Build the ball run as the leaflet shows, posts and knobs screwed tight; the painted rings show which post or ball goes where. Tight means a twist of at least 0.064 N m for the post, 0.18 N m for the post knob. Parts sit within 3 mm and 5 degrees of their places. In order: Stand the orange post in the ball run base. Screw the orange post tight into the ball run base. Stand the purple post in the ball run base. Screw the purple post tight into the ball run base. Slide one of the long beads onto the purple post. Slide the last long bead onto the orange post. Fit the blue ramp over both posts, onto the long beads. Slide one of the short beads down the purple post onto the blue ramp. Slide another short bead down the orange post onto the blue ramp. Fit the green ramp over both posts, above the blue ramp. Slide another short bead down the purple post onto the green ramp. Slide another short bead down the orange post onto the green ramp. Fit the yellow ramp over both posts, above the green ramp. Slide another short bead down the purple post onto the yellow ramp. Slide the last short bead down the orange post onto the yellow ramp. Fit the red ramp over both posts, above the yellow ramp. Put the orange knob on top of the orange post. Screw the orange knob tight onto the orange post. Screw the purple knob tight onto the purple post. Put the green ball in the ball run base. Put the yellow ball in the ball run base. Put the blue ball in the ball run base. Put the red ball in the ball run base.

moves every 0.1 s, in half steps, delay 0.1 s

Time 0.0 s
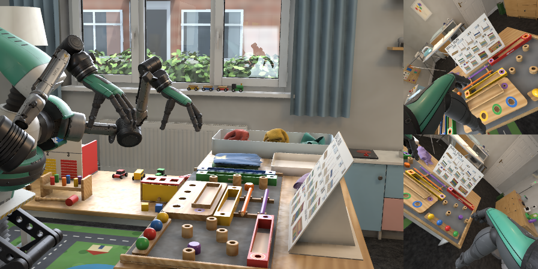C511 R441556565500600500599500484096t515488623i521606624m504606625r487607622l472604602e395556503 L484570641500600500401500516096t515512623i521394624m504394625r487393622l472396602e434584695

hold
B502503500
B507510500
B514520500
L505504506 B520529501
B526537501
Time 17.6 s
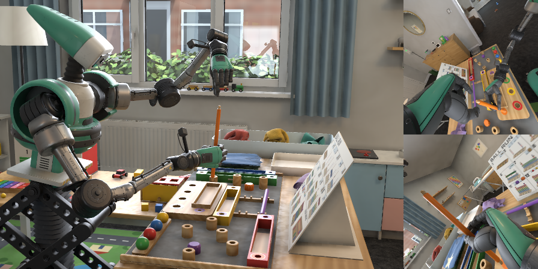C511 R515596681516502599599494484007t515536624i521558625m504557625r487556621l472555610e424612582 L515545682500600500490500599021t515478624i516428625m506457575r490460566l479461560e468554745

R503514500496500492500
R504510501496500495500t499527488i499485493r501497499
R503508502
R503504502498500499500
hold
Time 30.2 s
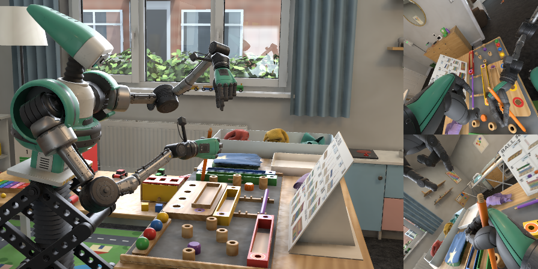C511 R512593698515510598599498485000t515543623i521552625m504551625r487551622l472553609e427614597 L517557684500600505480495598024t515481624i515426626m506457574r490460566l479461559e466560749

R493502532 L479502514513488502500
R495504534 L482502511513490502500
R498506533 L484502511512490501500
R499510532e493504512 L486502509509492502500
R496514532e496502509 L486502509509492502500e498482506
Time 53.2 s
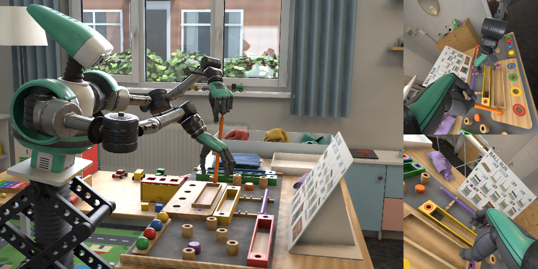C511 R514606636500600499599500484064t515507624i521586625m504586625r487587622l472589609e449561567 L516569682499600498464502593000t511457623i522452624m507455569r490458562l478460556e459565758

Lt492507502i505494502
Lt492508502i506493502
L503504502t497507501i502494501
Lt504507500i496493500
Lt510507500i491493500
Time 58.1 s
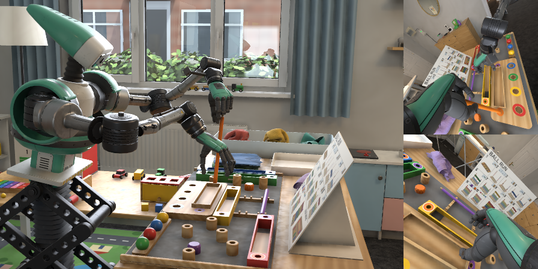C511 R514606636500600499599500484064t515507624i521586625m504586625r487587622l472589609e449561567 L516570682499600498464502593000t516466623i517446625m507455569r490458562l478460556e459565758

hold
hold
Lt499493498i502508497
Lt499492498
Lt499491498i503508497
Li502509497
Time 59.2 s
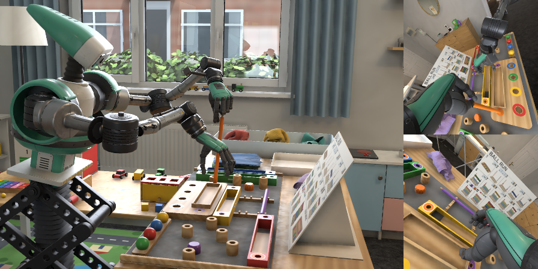C511 R514606636500600499599500484064t515507624i521586625m504586625r487587622l472589609e449561567 L516570682499600498464502593000t507460624i524450625m507455569r490458562l478460556e459565758

L503504502t496507501i503494501
Lt503507500i498494500
Lt509507500i492494500
Lt512505500i489495500
Lt509501499i493499500
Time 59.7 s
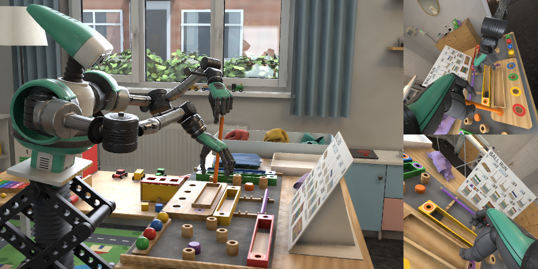C511 R514606636500600499599500484064t515507624i521586625m504586625r487587622l472589609e449561567 L516570682499600498464502593007t509470624i521441625m507455569r490458562l478460556e459565758

Lt505494499i497506499
Lt502487497i501513497
Lt501485497i502515496
Lt498490497
Lt497493498
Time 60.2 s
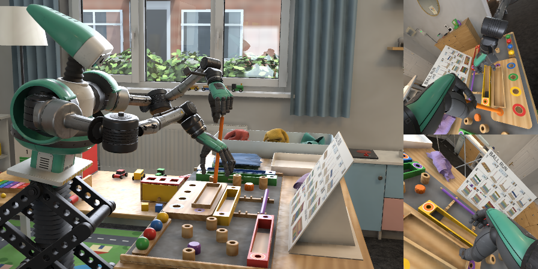C511 R514606636500600499599500484064t515507624i521586625m504586625r487587622l472589609e449561567 L516570682499600498464502593000t516461623i517450624m507455569r490458562l478460556e459565758

Li502508497
Lt498492498
Lt498491498i502508497
Li502508497
Lt499491498
Lt499491498i501509497
Li500509497
Lt493505501i505497501
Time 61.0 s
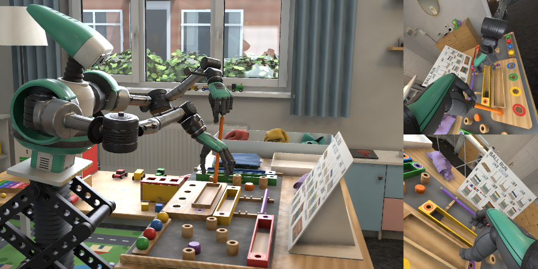C511 R514606636500600499599500484064t515507624i521586625m504586625r487587622l472589609e449561567 L516570682499600498464502593000t512458623i521451624m507455569r490458562l478460556e459565758

Lt491508501i506493501
Lt493509501
L503504502t499508500i500493501
Lt506507500i494493500
Lt511506500i490494500
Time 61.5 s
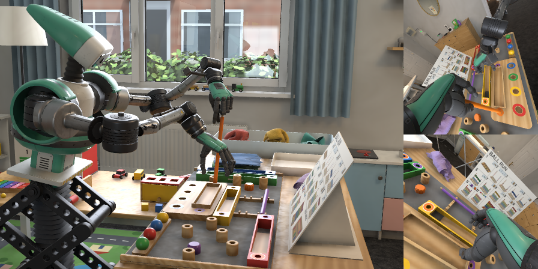C511 R514606636500600499599500484064t515507624i521586625m504586625r487587622l472589609e449561567 L516570682499600498464502593001t503466624i527445625m507455569r490458562l478460556e459565758

Lt510503500i491498500
Lt506497499i495503499
Lt503489498i500511498
Lt502485497i502515497
Lt498488497i502513496
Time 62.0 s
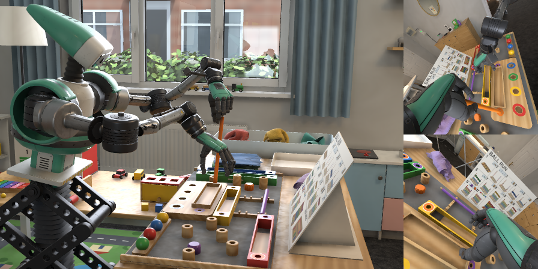C511 R514606636500600499599500484064t515507624i521586625m504586625r487587622l472589609e449561567 L516570682499600498464502593002t516467623i516444625m507455569r490458562l478460556e459565758

hold
Lt498493498
Lt498492498i502507497
Lt499491498
Lt499491498i503508497
Lt499491498
Li502509497
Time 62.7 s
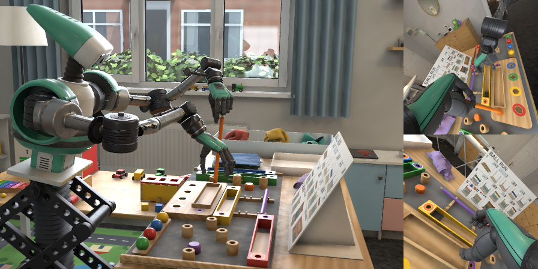C511 R514606636500600499599500484064t515507624i521586625m504586625r487587622l472589609e449561567 L516570682499600498464502593000t514459623i520450624m507455569r490458562l478460556e459565758

Lt499492498i500510497
Lt494505501i503497502
Lt492508502i505493502
L502504501t492509502i505492502
Lt497507500i502494500
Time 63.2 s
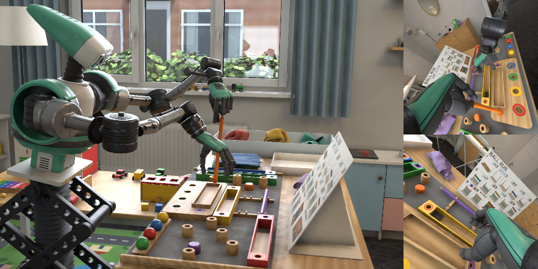C511 R514606636500600499599500484064t515507624i521586625m504586625r487587622l472589609e449561567 L516570682499600498464502593000t507460624i524450625m507455569r490458562l478460556e459565758

Lt504507500i496494500
Lt510507500i491494500
Lt511505500i490495500
Lt508500499i494500499
Lt504492498i498508498
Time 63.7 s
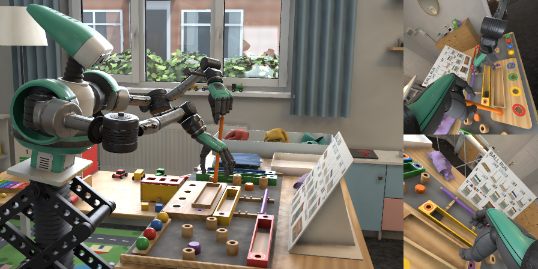C511 R514606636500600499599500484064t515507624i521586625m504586625r487587622l472589609e449561567 L515570682499600498464502593009t514471624i517440626m507455569r490458562l478460556e459565758

Lt502486497i501514497
L503504502t501485497i502514497
Lt498491498
Lt497493498i501508497
Lt498493498i502508497
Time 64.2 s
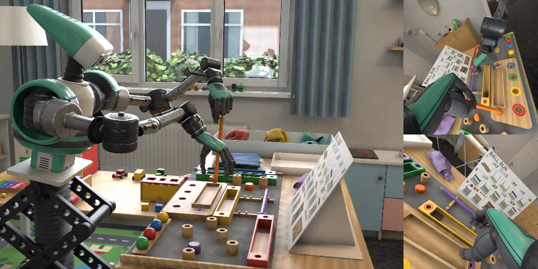C511 R514606636500600499599500484064t515507624i521586625m504586625r487587622l472589609e449561567 L516570682499600498464502593000t515461623i517450624m507455569r490458562l478460556e459565758

Lt498492498
Lt499491498i503508497
Lt498491498
Lt498491498i501509497
Lt499491498i500509497
Lt501492498
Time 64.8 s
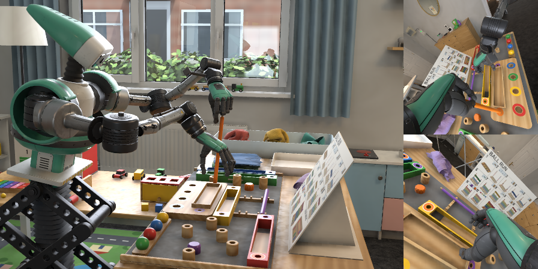C511 R514606636500600499599500484064t515507624i521586625m504586625r487587622l472589609e449561567 L516570682499600498464502593000t511457623i521452624m507455569r490458562l478460556e459565758

Lt494507501i505494501
Lt492510502i506491502
Lt494510502i505491502
Lt500508500i499493501
Lt508507500i493494500
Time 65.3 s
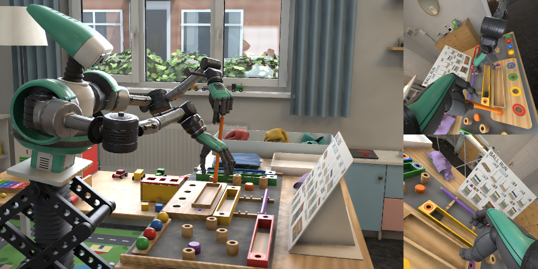C511 R514606636500600499599500484064t515507624i521586625m504586625r487587622l472589609e449561567 L516570682499600498464502593000t503464624i527446625m507455569r490458562l478460556e459565758

Lt511506500i489495500
Lt510502500i492498500
Lt505496499i496504499
Lt502488497i500512497
Lt501485496i502515496
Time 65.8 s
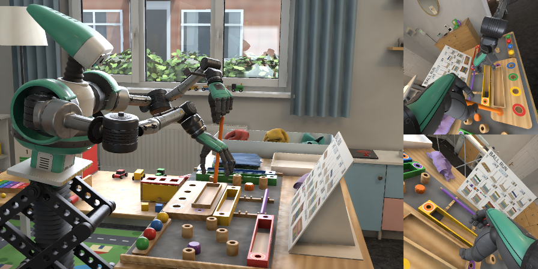C511 R514606636500600499599500484064t515507624i521586625m504586625r487587622l472589609e449561567 L516570682499600498464502593006t516470624i516441625m507455569r490458562l478460556e459565758

Lt498489497i502512497
hold
Lt498493498i502507497
Lt498492498i502507497
Lt498491498i502507497
Lt499491498i502508497
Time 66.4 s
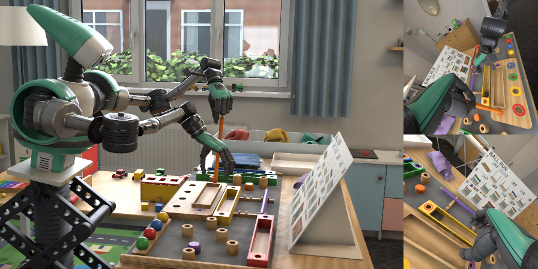C511 R514606636500600499599500484064t515507624i521586625m504586625r487587622l472589609e449561567 L516570682499600498464502593000t514460623i518450624m507455569r490458562l478460556e459565758

Lt499491498
Lt499491498i501509497
Li500509497
Lt493505501i503496501
Lt492509502i505492502
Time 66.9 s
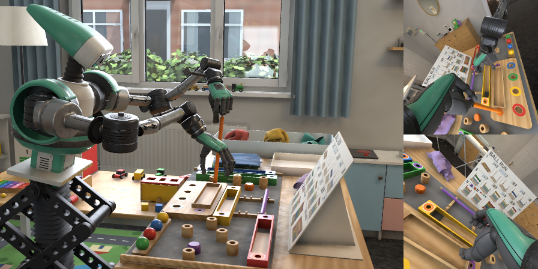C511 R514606636500600499599500484064t515507624i521586625m504586625r487587622l472589609e449561567 L516570682499600498464502593000t510456623i522454624m507455569r490458562l478460556e459565758

L503504502i505491502
Lt499507500i502493501
Lt505507500i495494500
Lt510507500i490494500
Lt510505500i490496500
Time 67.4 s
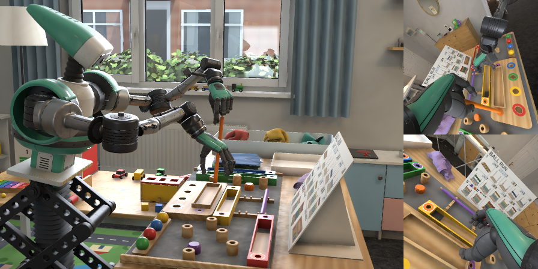C511 R514606636500600499599500484064t515507624i521586625m504586625r487587622l472589609e449561567 L516570682499600498464502593005t507468624i523442626m507455569r490458562l478460556e459566758

Lt507499499i495502499
Lt503491498i499509498
Lt502485497i502515497
Lt498486497i502514497
hold
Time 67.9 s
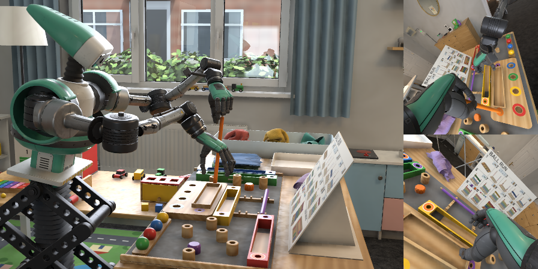C511 R514606636500600499599500484064t515507624i521586625m504586625r487587622l472589609e449561567 L516570682499600498464502593000t516461622i517450624m507455569r490458562l478460556e459566758

Li501507497
hold
Li502507497
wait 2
Lt499493498
hold
Lt502494498i501506497
Lt500499500i500501499
Lt498508501i501493501
Lt496511501i501490501
hold
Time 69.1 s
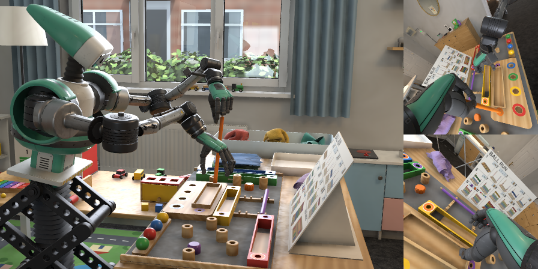C511 R514606636500600499599500484064t515507624i521586625m504586625r487587622l472589609e449561567 L516570682499600498464502593000t514462623i519448624m507455569r490458562l478460556e459566758

Lt500505501i499495501
Lt502502500i497498500
Lt503501500
Lt500499500i500499500
Lt501498500i499498500m500501504r500500502l500500501
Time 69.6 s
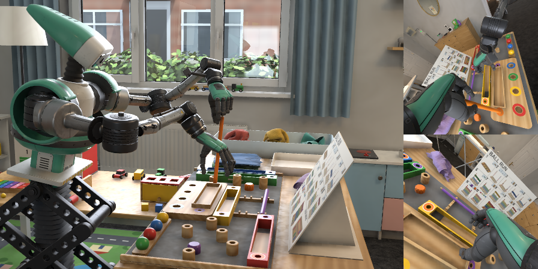C511 R514606636500600499599500484064t515507624i521586625m504586625r487587622l472589609e449561567 L516570682499600498464502593009t514471624i517439625m507455569r490458562l478460556e459566758

Lt501498500i498498500m499501505r500502504l500500502
Lt502500500i498497500
Lt501506500i499493500r500501502l501501502
L506502502t500508500i499492500m500500501
L510500503t500506500
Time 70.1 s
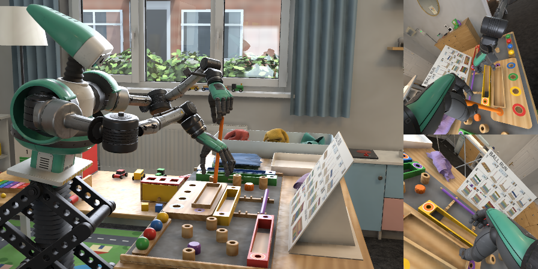C511 R514606636500600499599500484064t515507624i521586625m504586625r487587622l472589609e449561567 L516570682499600498464502593013t515473624i516433625m506456574r490460566l479461559e459566758

L515496504500498500500
L518496503501498498500i500499500
L519496504503498500500
L519496504503496500500
L519496504501492498500
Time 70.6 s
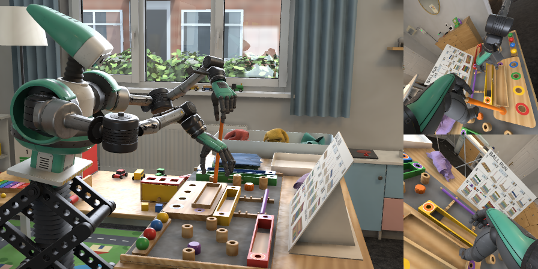C511 R514606636500600499599500484064t515507624i521586625m504586625r487587622l472589609e449561567 L519569682500600499463501593020t515477624i515429625m506456574r490460566l479461559e460565756

L513498502500484500500
L506502502500472500500
L503502502500464500500
L502504504500464500500
L503504502500464500500
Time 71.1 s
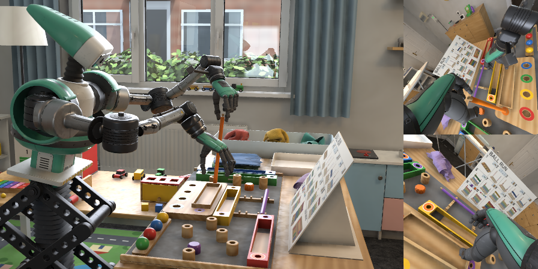C511 R514606636500600499599500484064t515507624i521586625m504586625r487587622l472589609e449561567 L521568683500600500441500580020t515477624i515429625m506456574r490460566l479461559e460563757

L503504502500464500500
L503504502500464500500
L502504501500464500500
L503502500500464500500
L503502502500464500500
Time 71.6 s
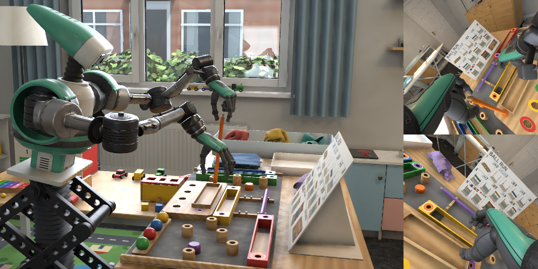C511 R514606636500600499599500484064t515507624i521586625m504586625r487587622l472589609e449561567 L521568683501600500419501559020t515477624i515429625m506456574r490460566l479461559e459563758

L502502501500464500500
L502502501500464500500
L503504502500464500500e514486485
L503504502500464500500
L503504502500464500500
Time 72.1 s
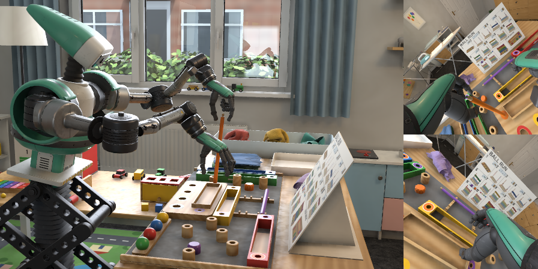C511 R514606636500600499599500484064t515507624i521586625m504586625r487587622l472589609e449561567 L521568683501600500403501526020t515477624i515429625m506456574r490460566l479461559e460561757

L503504502502464501500
L503504502502464501500
L502502501500464500500
L502504501500464500500
L503502502500464500500e519480472
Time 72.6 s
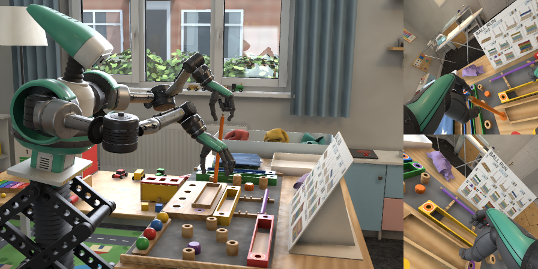C511 R514606636500600499599500484064t515507624i521586625m504586625r487587622l472589609e449561567 L521568683501600500400501496020t515477624i515429625m506456574r490460566l479461559e463560753

L503502502502464501500e518470476
L503502502502464501500e516466475
L502506501500464500500e516468475
L502502501500464500500e515464474
L502506504500464503500e516468472
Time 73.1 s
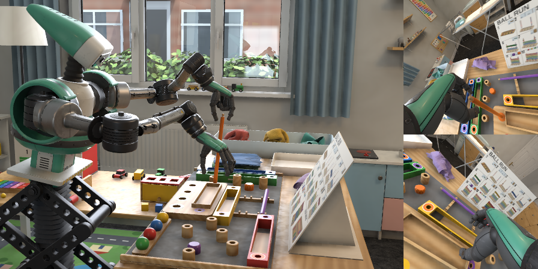C511 R514606636500600499599500484064t515507624i521586625m504586625r487587622l472589609e449561567 L521568683501600500407501463020t515477624i515429625m506456574r490460566l479461559e466554749

L503502502500464500500e513460472
L502504501500464500500e509452474
L502500501500464500500e505440474
L502502501500464500500e504436468
L503502502500464500500e501436468
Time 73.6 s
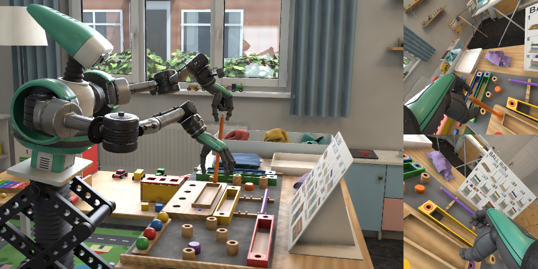C511 R514606636500600499599500484064t515507624i521586625m504586625r487587622l472589609e449561567 L521568683501600500424501435020t515477624i515429625m506456574r490460566l479461559e468543744

L503504502499464502500e502442467
Re494502485 L503504502499464502500e500448463
L504502501502466501500e501454458
L504498501500468500500e500456460
L500502503500474500500e500468467
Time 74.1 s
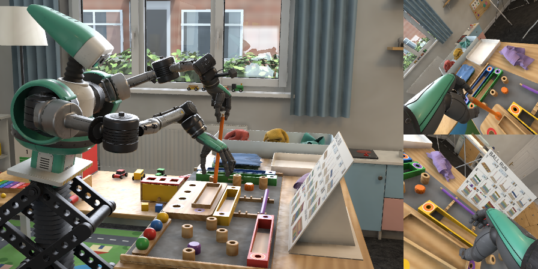C511 R514606636500600499599500484064t515507624i521586625m504586625r487587622l472589609e449561567 L521568683500600501451501413020t515477624i515429625m506456574r490460566l479461559e467528736

L500502503500484500500e498476476
L503506502499492502500
hold
L503502502
hold
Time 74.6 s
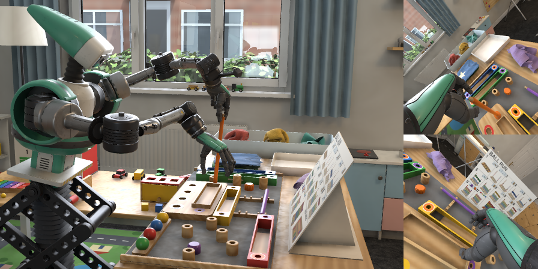C511 R514606636500600499599500484064t515507624i521586625m504586625r487587622l472589609e449561567 L521568683500600500459500409020t515477624i515429625m506456574r490460566l479461559e467526734

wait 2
Lt500499500i500501500
Lt500495500i500505500
hold
Lt500496500i500505500
Lt500496500i500505500
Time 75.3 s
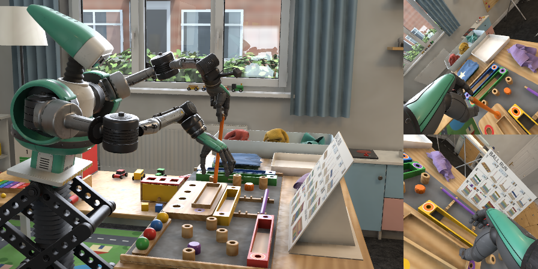C511 R514606636500600499599500484064t515507624i521586625m504586625r487587622l472589609e449561567 L521568683500600500459500409014t515473624i515433625m506456574r490460566l479461559e467526734

Lt500496500i500505500
Lt500496500i500505500
Lt500496500i500505500
Lt500496500i500505500
Lt500496500i501506500
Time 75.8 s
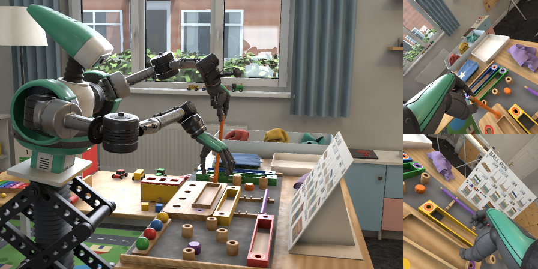C511 R514606636500600499599500484064t515507624i521586625m504586625r487587622l472589609e449561567 L521568683500600500459500409004t515468624i516440626m506456574r490460566l479461559e467526734

Lt500499499i500503499
Lt500493498i501507497m500500498r500500499l500500499
Lt501487496i502512495m500500497r500500497l500500497
Lt502484495i503514495m500500497
Lm500500497r500500497l501500497
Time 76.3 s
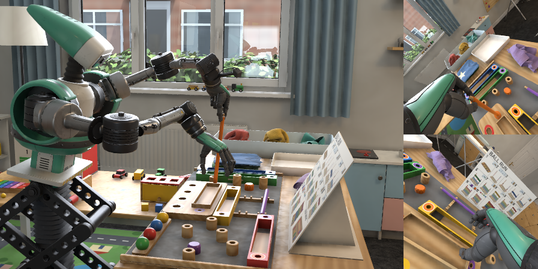C511 R514606636500600499599500484064t515507624i521586625m504586625r487587622l472589609e449561567 L521568683500600500459500409002t515467624i516443625m506456573r490460565l479461558e467526734

Lt502484495i502515495m500500497r500500497
Li502516494m500500497r500500497l501499498
Lm500500497r500500497l500500498
Lt502484494m500500497r500500497l500500498
Lm500500497l500500498
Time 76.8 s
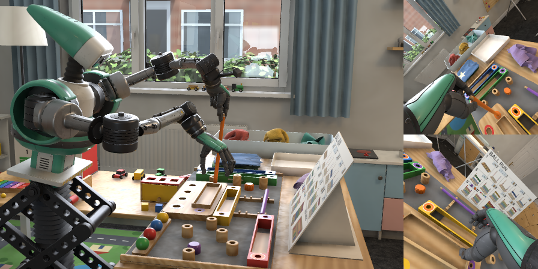C511 R514606636500600499599500484064t515507624i521586625m504586625r487587622l472589609e449561567 L521568683500600500459500409001t515465624i517443626m506456568r490460560l479460554e467526734

L502504501i501516493m500500497r500499498l500499498
L499504502e498486489
L493504502t503484494m500499498l500499499e494480491
L487502500i503515494m500499498r499499499l500499499e493478492
L486504502e493482492
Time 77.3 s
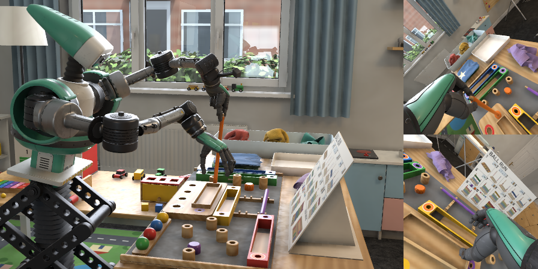C511 R514606636500600499599500484064t515507624i521586625m504586625r487587622l472589609e449561567 L520568683500600500459500409001t515466624i516443625m506456564r491460557l479459552e466524734

L486502502e493480492
L487504500r500498499e494484491
L487502498e494480491
L490504500e496482489
L494502501e494480488
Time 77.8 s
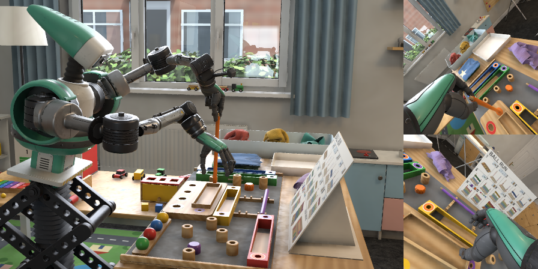C511 R514606636500600499599500484064t515507624i521586625m504586625r487587622l472589609e449560567 L515568682500600500459500409002t516466624i517443625m506455563r490457556l478459551e464519735

L497504500e497486488
hold
L503502502
hold
hold
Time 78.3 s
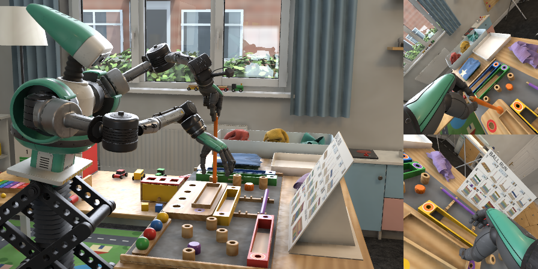C511 R514606636500600499599500484064t515507624i521586625m504586625r487587622l472589609e449561567 L514568682500600500459500409002t516466624i517443625m506455563r490457556l478459551e463518735

hold
L502504504
L501506506
hold
L502508504
L503508502502512501500
L503506502502528501500
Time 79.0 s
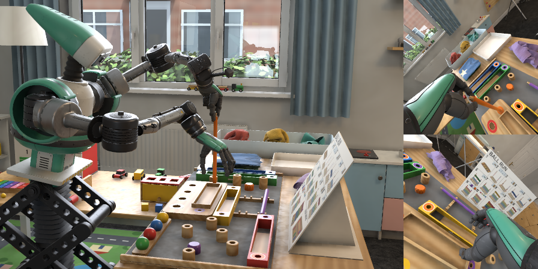C511 R514606636500600499599500484064t515507624i521586625m504586625r487587622l472589609e449560567 L514568683501600500459500409002t516466624i517443625m506455563r490457556l478459551e463518736

L505506504500538500500
L505506504499540502500
L503506502499540502500
L503508502500540500500
L505508504500540500500
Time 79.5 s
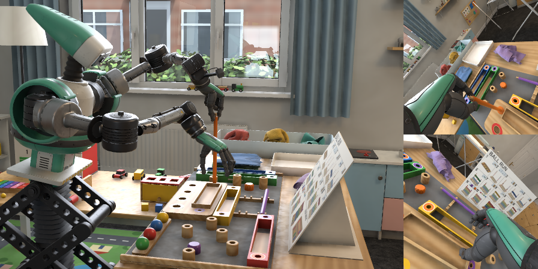C511 R514606636500600500599500484064t515507624i521586625m504586625r487587622l472589609e449561567 L514568683500600500430501428002t516466624i517443625m506455563r490457556l478459551e460520745

L505506504500540500500
L503506502499542502500
L503508502499542502500
L503508502500540500500
L504508501500540500500
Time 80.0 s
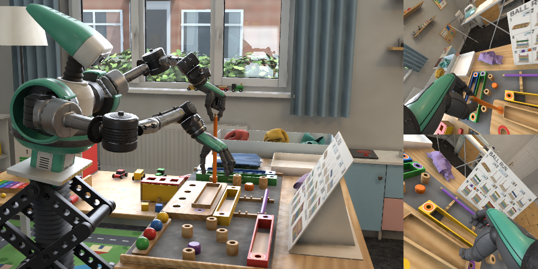C511 R514606636500600500599500484064t515507624i521586625m504586625r487587622l472589609e449561567 L514568683501600500409501458001t517466624i517443625m506455563r490457556l478459551e456524753

L506508502500540500500
L505506504499540502500
L505508504499542502500
L503508502500542500500
L503508502500540500500
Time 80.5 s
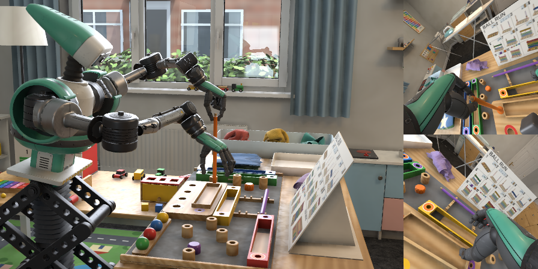C511 R514606636500600500599500484064t515507624i521586625m504586625r487587622l472589609e449561567 L515568683501600500400501494001t517466624i517443625m506455563r490457556l478459551e452529761

L504506501499540502500
L504508501499540502500
L505508504500540500500
L505508504500540500500
L504508501499542502500
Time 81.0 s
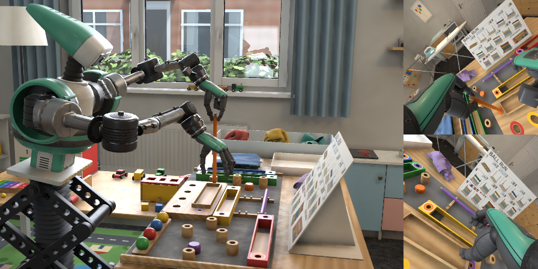C511 R514606636500600500599500484064t515507624i521586625m504586625r487587622l472589609e449561567 L515568683501600500403501526001t517466624i517443625m506455563r490457556l478459551e449533765

L504506501500542503500
L504508501500540500500
L505508504500540500500
L505508504499540502500
L504508501499540502500
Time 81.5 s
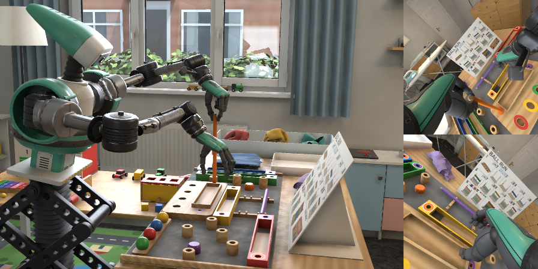C511 R514606636500600499599500484064t515507624i521586625m504586625r487587622l472589609e449561567 L515568683501600500421501562001t517466624i517443625m506455563r490457556l478459551e448537767

L504506501500540500500
L504508501502540501500
L503508502502540501500
L503508502499542502500
L504508501499542502500
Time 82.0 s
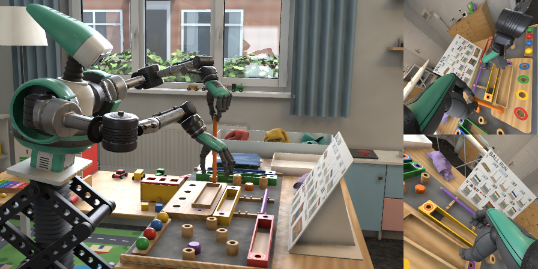C511 R514606636500600499599500484064t515507624i521586625m504586625r487587622l472589609e449561567 L515568682501600500445500584001t517465624i517443625m506455563r490457556l478459551e450539767

L504508501502540501500
L504508501502540501500
L503508502500540503500
L503508502499540502500
L504508501500542500500
